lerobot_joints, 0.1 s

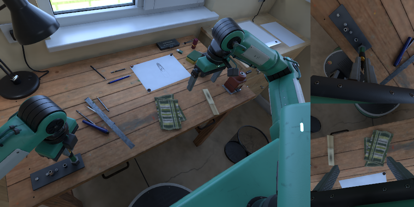R joints 85 52 -57 124 -76 115 -105, 440 -238 229, 0 0 -100, 0 100 0, 110. L joints 82 64 -71 130 94 -101 -69, 434 278 130, 0 0 -100, 71 -71 0, 9. Torso joints 478. Base. Camera 158 205 699, 46 -39 -80, -48 -87 14
{"right_j1.pos": 84.9, "right_j2.pos": 51.7, "right_j3.pos": -57.3, "right_j4.pos": 124.1, "right_j5.pos": -75.8, "right_j6.pos": 115.3, "right_j7.pos": -105.3, "right_grip.pos": 100, "left_j1.pos": 81.8, "left_j2.pos": 63.8, "left_j3.pos": -71.1, "left_j4.pos": 129.6, "left_j5.pos": 94.2, "left_j6.pos": -101.0, "left_j7.pos": -69.4, "left_grip.pos": 8, "t1.pos": 478.3, "forward.pos": 0.0, "left.pos": 0.0, "turn_left.pos": 0.0}

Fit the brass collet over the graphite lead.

{"right_j1.pos": 85.0, "right_j2.pos": 51.7, "right_j3.pos": -57.3, "right_j4.pos": 124.1, "right_j5.pos": -75.8, "right_j6.pos": 115.3, "right_j7.pos": -105.3, "right_grip.pos": 100, "left_j1.pos": 81.7, "left_j2.pos": 63.7, "left_j3.pos": -71.2, "left_j4.pos": 129.6, "left_j5.pos": 94.1, "left_j6.pos": -101.0, "left_j7.pos": -69.4, "left_grip.pos": 22, "t1.pos": 478.2, "forward.pos": 0.2, "left.pos": -0.2, "turn_left.pos": 0.0}
